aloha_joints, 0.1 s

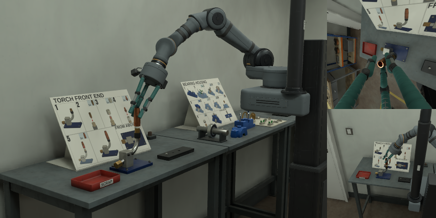R joints 32 -91 47 81 23 27 158, 445 456 1060, 9 54 -83, 78 -56 -28, 31. Torso joints 873. Base. Camera -574 1620 1306, 60 -79 -15, -80 -61 0
[0.554, -1.589, 0.817, 1.414, 0.402, 0.472, 2.754, 0.24, 0.873, 0.000, 0.000, 0.000]

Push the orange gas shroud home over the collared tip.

[0.576, -1.610, 0.858, 1.404, 0.453, 0.440, 2.716, 0.00, 0.873, 0.000, 0.000, 0.000]
